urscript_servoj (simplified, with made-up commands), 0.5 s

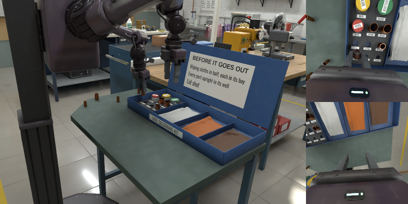R joints 127 49 -120 126 -75 19 163, 392 -194 282, -1 0 -100, 0 -100 0, 53. L joints 78 45 -97 107 -73 -22 158, 456 176 108, 17 3 -99, 14 -99 0, 23. Torso joints 784. Base. Camera -146 -984 562, 46 80 -37, 87 -49 3
right: servoj([2.2253, 0.8494, -2.1003, 2.1955, -1.3119, 0.3309, 2.8438])
right: rq_move(132)
left: servoj([1.3534, 0.7898, -1.6928, 1.8703, -1.2823, -0.3904, 2.7534])
left: rq_move(201)
set_torso([0.784])
set_base([0.000, 0.000, 0.0000])

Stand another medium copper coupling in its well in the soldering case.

right: servoj([2.2233, 0.8510, -2.1014, 2.1981, -1.3096, 0.3273, 2.8452])
left: servoj([1.3388, 0.5957, -1.7139, 1.6672, -1.2454, -0.3820, 2.7457])
left: rq_move(206)
set_torso([0.786])
set_base([0.000, 0.000, 0.0002])
